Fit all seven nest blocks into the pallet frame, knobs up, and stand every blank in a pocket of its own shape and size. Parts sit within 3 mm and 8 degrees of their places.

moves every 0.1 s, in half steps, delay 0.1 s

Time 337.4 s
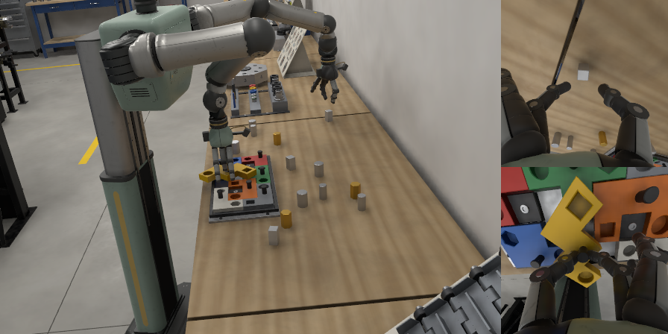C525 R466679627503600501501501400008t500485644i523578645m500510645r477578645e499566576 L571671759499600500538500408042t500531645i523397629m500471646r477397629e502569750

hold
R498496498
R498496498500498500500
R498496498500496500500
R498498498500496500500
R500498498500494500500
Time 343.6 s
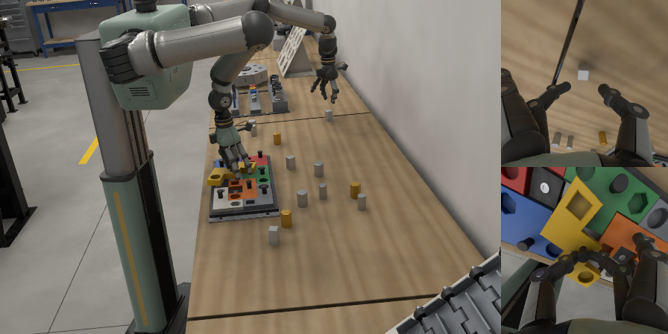C525 R470679627504600501556499417008t500485643i523578645m500510645r477577645e499562576 L571671759499600500538500408042t500531645i523397629m500471646r477397629e503569750

R498496498502494500500
R498496498502494500500
R500498498500494498500
R500498498500494498500
R500496500500494500500
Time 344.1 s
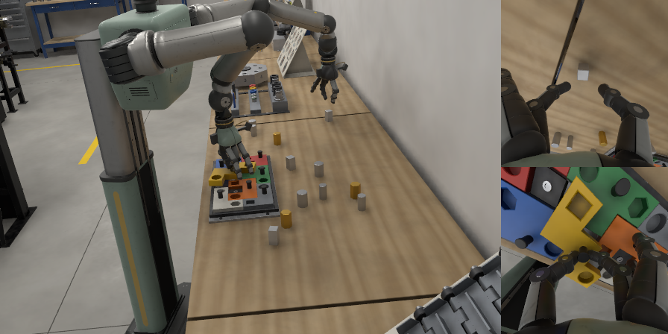C525 R471679627504600502560499420008t500485643i523578645m500510645r477577645e499561576 L571670759499600500538500408042t500531645i523397629m500471646r477397629e503569750

R500496500500494500500
R500498498500494500500
R500498498500494500500
R500496498500494500500
R500496500500494500500
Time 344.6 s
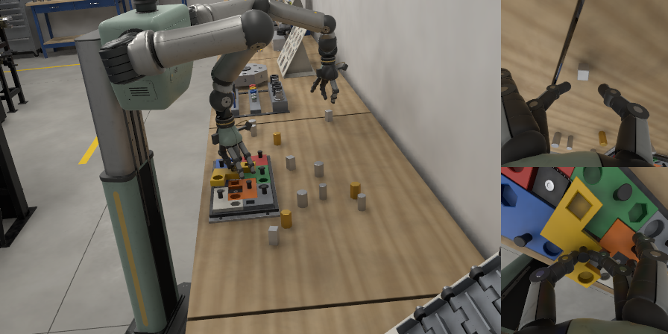C525 R472678627504600501565498424008t500485643i523578645m500510645r477577645e499561576 L571671759499600500538500408042t500531645i523397629m500471646r477397629e503569750

R500498500502494500500
R498498500502494498500
R498498498500494498500
R498498498500494500500
R498498498500494500500
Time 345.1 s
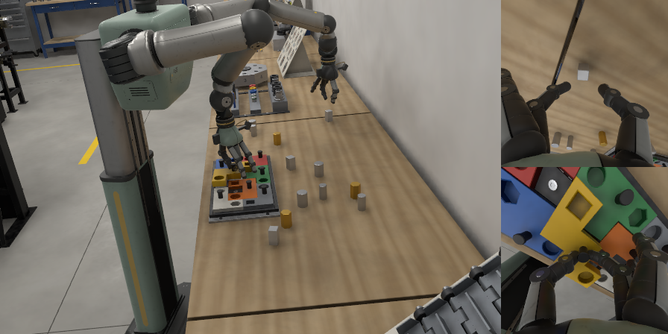C525 R472679627504600502569498428007t500485643i523578645m500510645r477577645e499561576 L571671759499600500538500408042t500531645i523397629m500471646r477397629e503569750

R498498498500494500500
R498498498500494500500
hold
R498496498500498500500
R498496500500498500500
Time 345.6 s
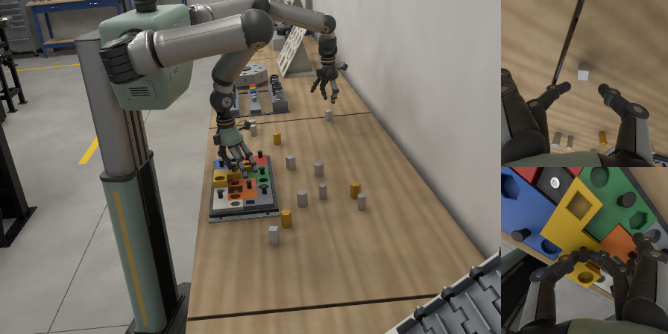C525 R472679627504600501572498431007t500485643i523578645m500510645r477577645e499560576 L571671759499600500538500408042t500531645i523397629m500471646r477397629e503569750

R498496500502498500500
hold
hold
R498498498
R500498500500498500500
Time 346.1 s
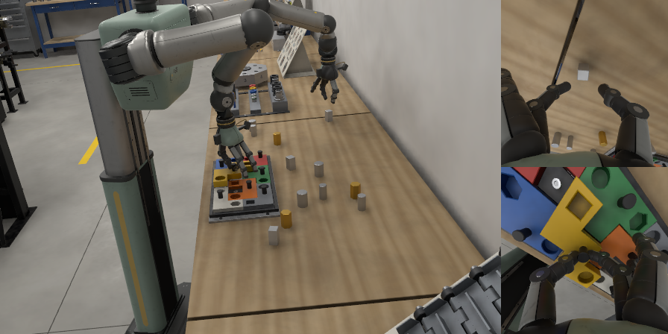C525 R472679627504600502573498431007t500485643i523578645m500510645r477577645e499560576 L571670759499600500538500408042t500531645i523397629m500471646r477397629e503569750

hold
R498496502
R498496500
R498498498
Rt500523488m500467480
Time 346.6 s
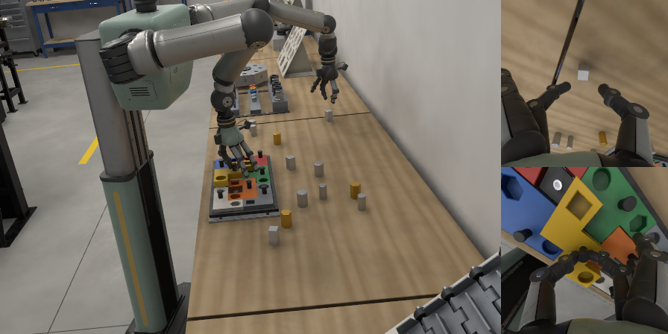C525 R473679628504600502573498432007t500485643i523578645m500510645r477577645e499560576 L571671759499600500538500408042t500531645i523397629m500471646r477397629e503569750

hold
hold
R496498496
hold
R496498496
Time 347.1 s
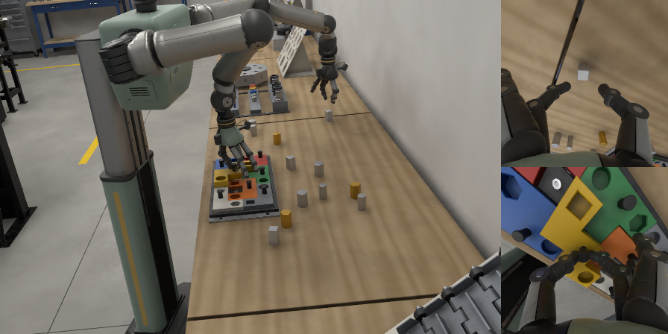C525 R472679627504600502573498432007t500485643i523578645m500510645r477577645e499561576 L571671759499600500538500408042t500531645i523397629m500471646r477397629e503569750

R498500498
hold
R498498498
hold
hold
R496496498500502500500
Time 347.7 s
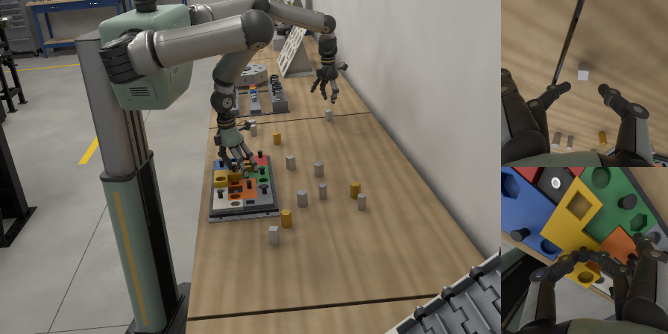C525 R472679627504600502573498432007t500485643i523578645m500510645r477577645e499561576 L571671759499600500538500408042t500531645i523397629m500471646r477397629e503569750

hold
hold
hold
hold
hold
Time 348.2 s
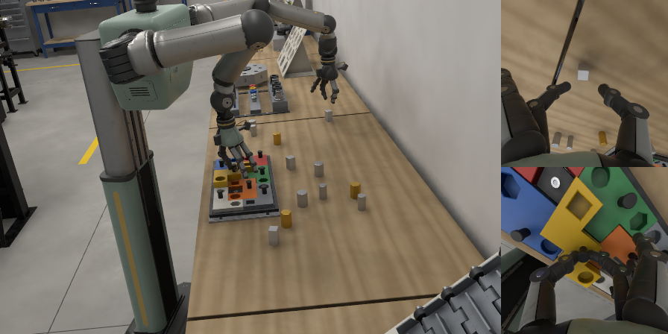C525 R472679627504600502573498431007t500485643i523578645m500510645r477577645e499561576 L571671759499600500538500408042t500531645i523397629m500471646r477397629e503569750

R498498500
R496500500
R496502500
R498504498
R498506498
R496506498
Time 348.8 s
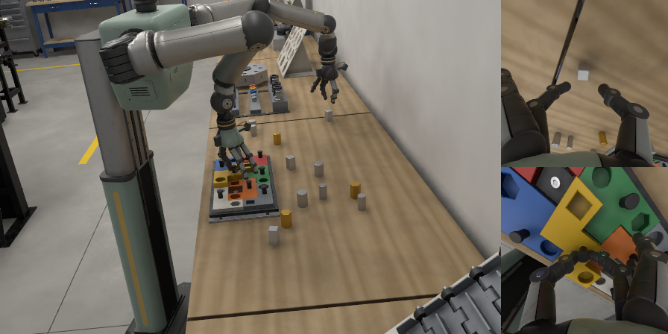C525 R472681627504600502573498431007t500485643i523578645m500510645r477577645e499562576 L571671759499600500538500408042t500531645i523397629m500471646r477397629e503569750

R496506500
R498506500
R498506498
R498506498500500500500
R498508498
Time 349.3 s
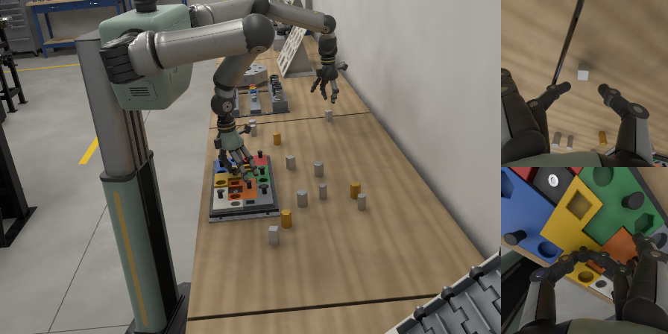C525 R472683627504600502573498431007t500485643i523578645m500510645r477577645e499564577 L571670759499600500538500408042t500531645i523397629m500471646r477397629e503569750

R498506500
R498496500
hold
hold
hold
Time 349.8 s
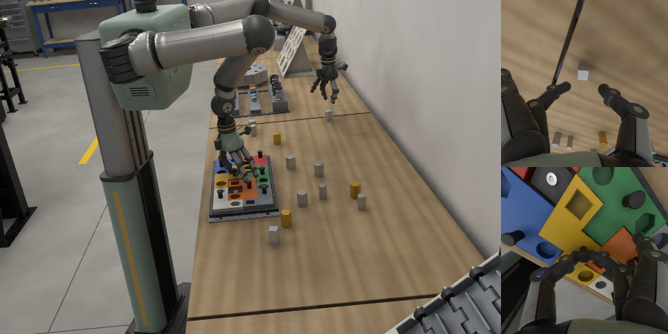C525 R472683627504600501573498431007t500486643i523578645m500511646r477577645e499564577 L571671759499600500538500408042t500531645i523397629m500471646r477397629e503569750

Rt500521489m500466478
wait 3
R498498498
hold
hold
R498500498
R498502498
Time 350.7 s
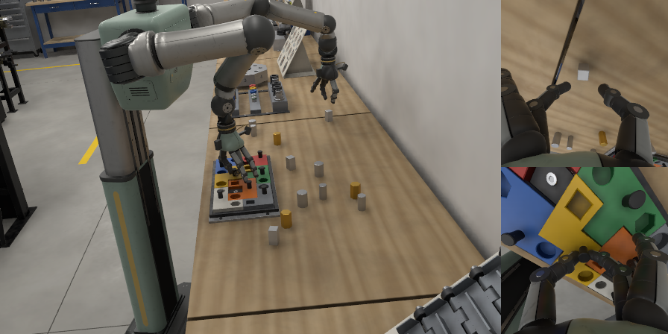C525 R472683627504600502573498431007t500486643i523578645m500511646r477577645e499564577 L571670759499600500538500408042t500531645i523397629m500471646r477397629e503569750

R498504498
R498506498
R498498498
hold
hold
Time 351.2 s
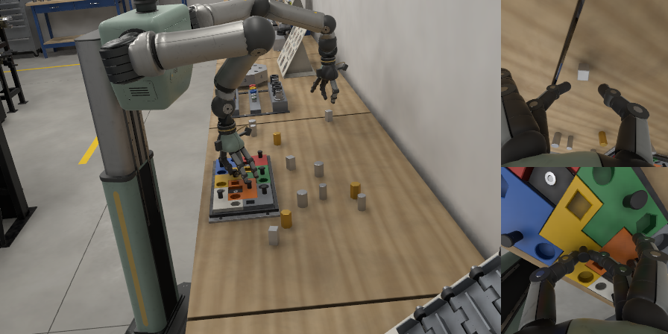C525 R472684627504600502573498431007t500486643i523578645m500510646r477577645e499565577 L571671759499600500538500408042t500531645i523397629m500471646r477397629e503569750

hold
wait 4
R498500496
hold
R498500498
R498502498
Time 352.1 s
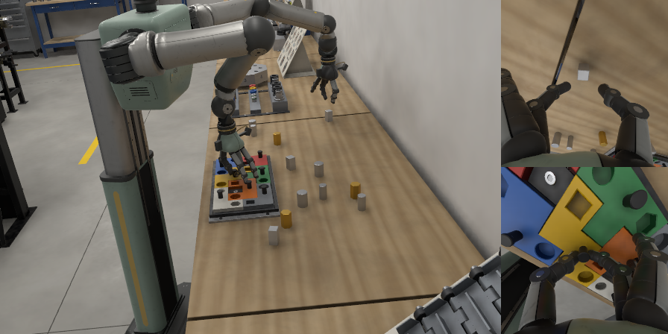C525 R472684627504600502573498431007t500486643i523578645m500510646r477577645e499565577 L571670759499600500538500408042t500531645i523397629m500471646r477397629e503569750

hold
hold
Rt500514494m500473485
Rt500486500m500506499
R496500498t500487499
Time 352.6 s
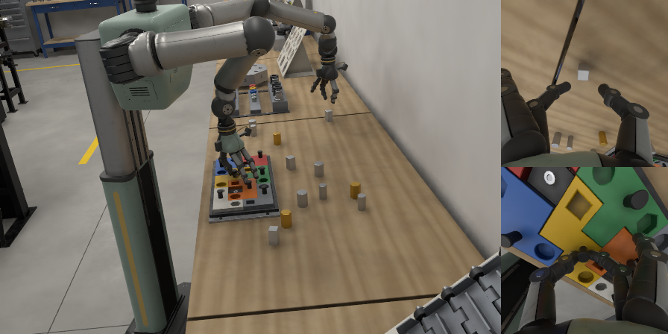C525 R472684627504600501573498431010t500483644i523578645m500510645r477577645e499565577 L571671759499600500538500408042t500531645i523397629m500471646r477397629e503569750

R496500498t500489498
Rt500492500m500508500
Rt500497501m500511501
Rt500500502m500510502
Rt500501502
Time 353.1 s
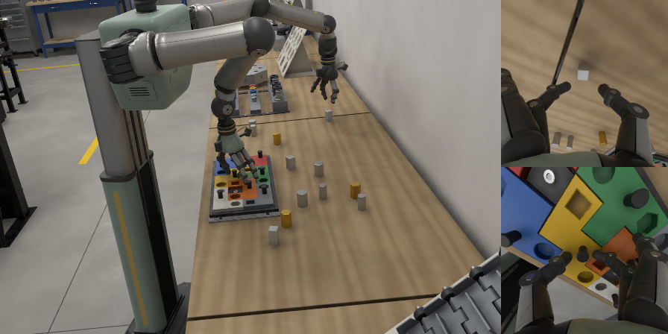C525 R472685627504600502573498431034t500472643i523578645m500523645r477577645e499566576 L571670759499600500538500408042t500531645i523397629m500471646r477397629e503569750

R498500498
hold
hold
R496496500
R496492502t500500501
R496480502
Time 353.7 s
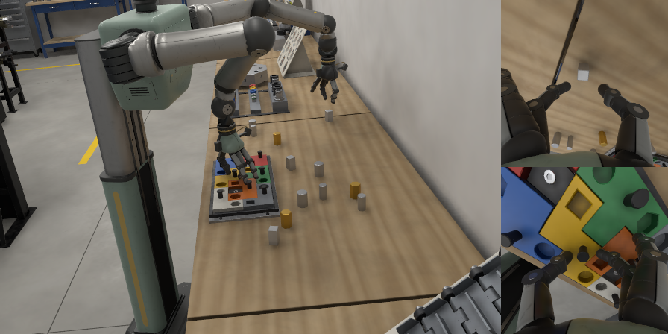C525 R472684627504600502573498431036t500472645i523578645m500526646r477577645e499565577 L571671759499600500538500408042t500531645i523397629m500471646r477397629e503569750

R498468500
R502456498
R505450492t500500499
R522450482
R544456472500502500500
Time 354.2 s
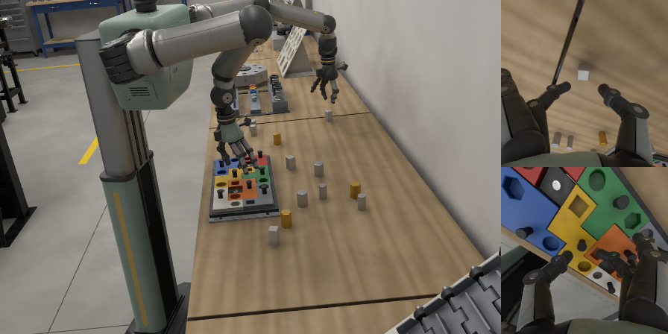C525 R474673626504600502573498431036t500472645i523578645m500526646r477577645e498556572 L571671759499600500538500408042t500531645i523397629m500471646r477397629e503569750

R565472462500508500500
R574488455500512502500
R578496451500514502500
R576498451500516500500e486492453
R576498453498518500500
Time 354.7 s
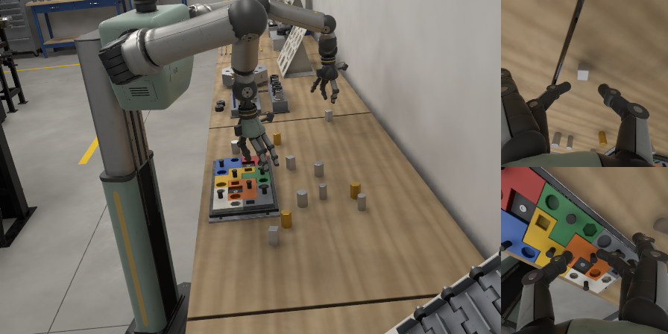C525 R495669614503600501565499424036t500472645i523578645m500526646r477577645e494551555 L571670759499600500538500408042t500531645i523397629m500471646r477397629e503569750

R576498455498518500500
R578498451500518500500
R576498447500516500500
R574500447500516500500
R574500449500518500500
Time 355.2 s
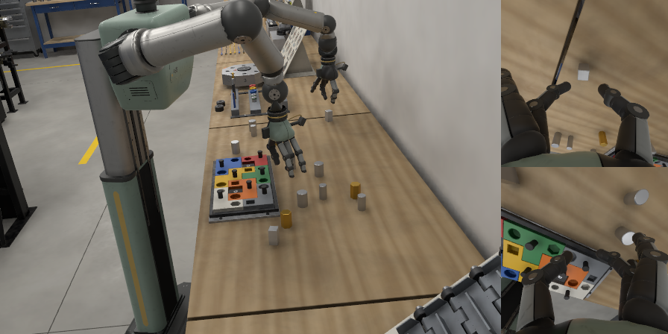C525 R516669601502600500552499414036t500472645i523578645m500526646r477577645e491551546 L571670759499600500538500408042t500531645i523397629m500471646r477397629e503569750

R576502453500518500500
R578500455500518500500
R580500453500518500500
R582500451500516500500
R582498449500516500500e511532511
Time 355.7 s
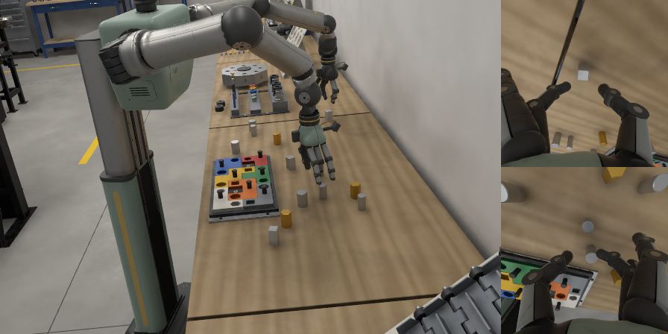C525 R539670588501600500536500407036t500472645i523578645m500526646r477577645e492555546 L571671759499600500538500408042t500531645i523397629m500471646r477397629e502569750

R580496449500518500500
R578496449498518500500
R576496451498516498500
R568502456500518498500
R559510463500518500500
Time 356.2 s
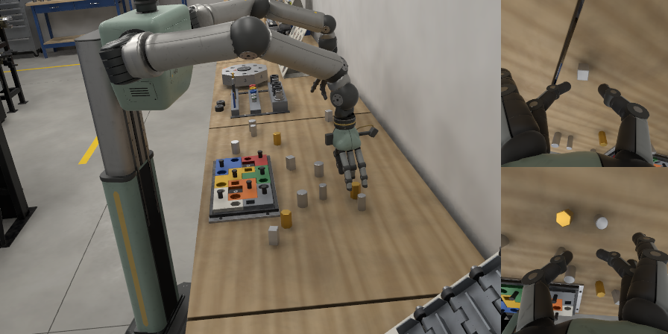C525 R560669575500600500520500402036t500472645i523578645m500526646r477577645e496562553 L571671759499600500538500408042t500531645i523397629m500471646r477397629e502569750

R542526472500514500500
R524538480500510498500
R509540487
R499534494
R496524498
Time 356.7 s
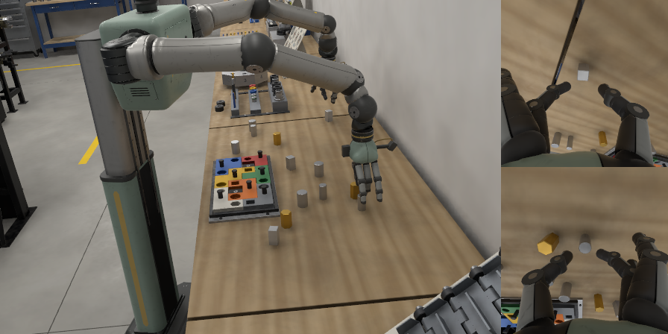C525 R567679571500600500513500401036t500472645i523578645m500526646r477577645e498573560 L571670759499600500538500408042t500531645i523397629m500471646r477397629e502569751

R496516496
R496506496
hold
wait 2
R494498499
hold
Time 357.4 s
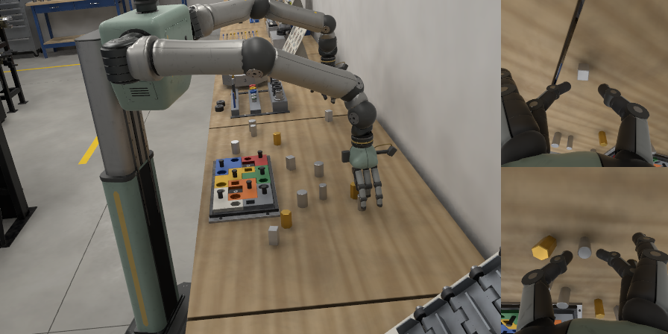C525 R567681571500600500513500401036t500472645i523578645m500526646r477577645e498575560 L571670759499600500538500408042t500531645i523397629m500471646r477397629e502569750

R494498499
hold
hold
hold
R496502496t500497500i500520488m500503500r500521488
R496506496i500525484r500525484
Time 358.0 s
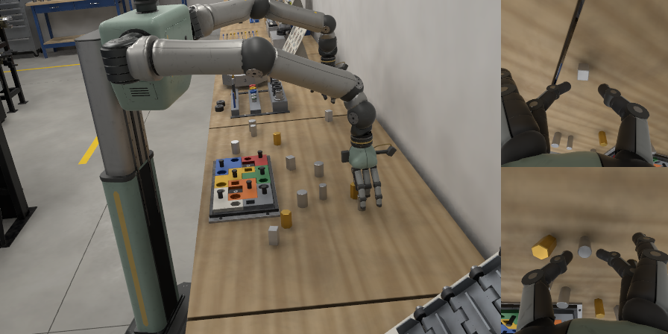C525 R567681571500600500513500401037t500472645i523582643m500527646r477582643e498575560 L571671759499600500538500408042t500531645i523397629m500471646r477397629e502569750

R496512498500500502500i500518488r500518489
R496514498i500509493r500509493
R496514498i500504497
R498510498
hold
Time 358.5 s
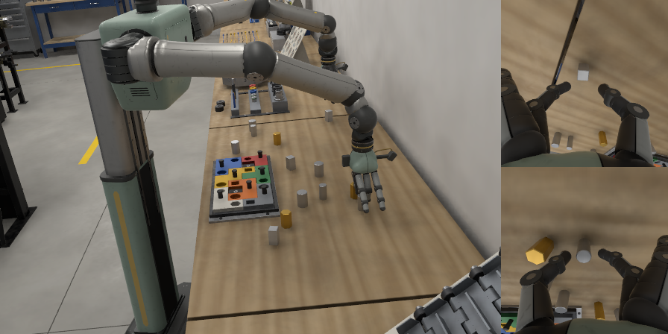C525 R567685570499600500513500401042t500470645i523603629m500529646r477603629e498578562 L571671759499600500538500408042t500531645i523397629m500471646r477397629e502569750

hold
R494498499
hold
Rt500501500m500499500
Rt500504500m500496500
hold
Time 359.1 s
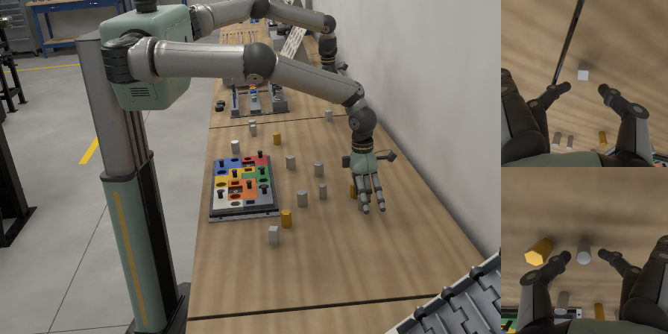C525 R567685570499600500513500401041t500470645i523603629m500529646r477603629e498578562 L571670759499600500538500408042t500531645i523397629m500471646r477397629e502569750

Rt500504500m500496500
Rt500504500m500496500
Rt500504500m500496500
Rt500504500m500496500
Rt500504500m500496500
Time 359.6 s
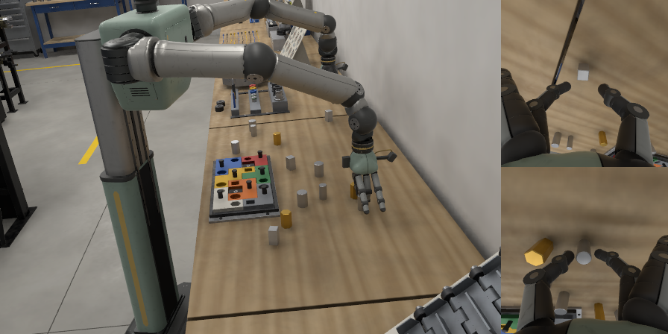C525 R567685570499600500513500401029t500476645i523603629m500522646r477603629e498578562 L571671759499600500538500408042t500531645i523397629m500471646r477397629e502569750

Rt500504500m500496500
Rt500504500m500496500
Rt500501500m500496500
Rt500499500m500499500
Rt500509497i500498501m500487495r500499501
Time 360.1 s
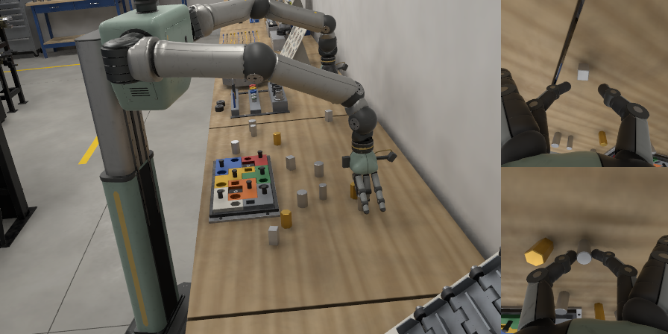C525 R567685571499600500513500401022t500479645i523603629m500518647r477603629e498578562 L571671759499600500538500408042t500531645i523397629m500471646r477397629e502569750

Rt500519492i500496504m500473487r500496504
Rt500526488i500494505m500465480r500493506
Ri500494505r500493506
Ri500494505m500465480r500494505
Ri500494505r500493505
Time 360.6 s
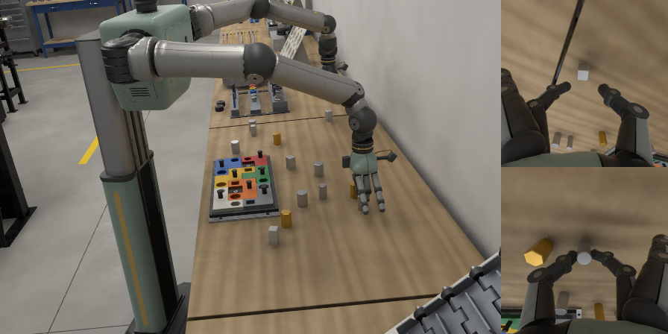C525 R567685570499600500513500401017t500481644i523596635m500516646r477596635e498579562 L571671759499600500538500408042t500531645i523397629m500471646r477397629e502569750

Ri500493505
hold
R496494498r500496502
R494490499i500497502r500496503
R494480499r500495503
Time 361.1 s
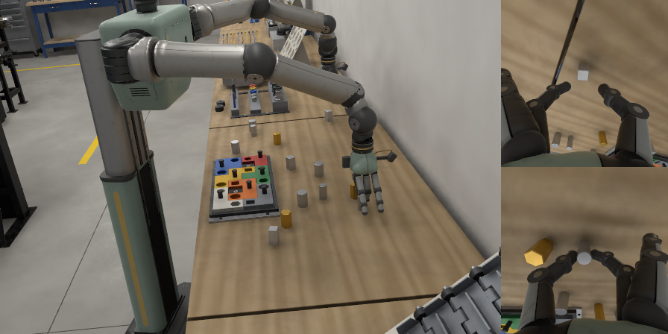C525 R567685570499600500513500401017t500481644i523589640m500516646r477588640e498578562 L571671759499600500538500408042t500531645i523397629m500471646r477397629e502569750

R494472499
R496464498r500500499
R498458498r500499500
R500448498500496500500r500498501
R496442500500494500500r500495502
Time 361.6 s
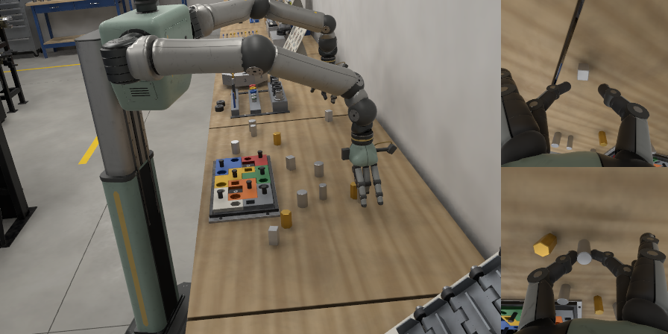C525 R567676571500600500513500401017t500481644i523587641m500516646r477584642e498570560 L571670759499600500538500408042t500531645i523397629m500471646r477397629e502569750

R483444514500490500500
R466452529500488500500
R452468542500488500500r500497501
R440484551502488500500
R437494554502488500500
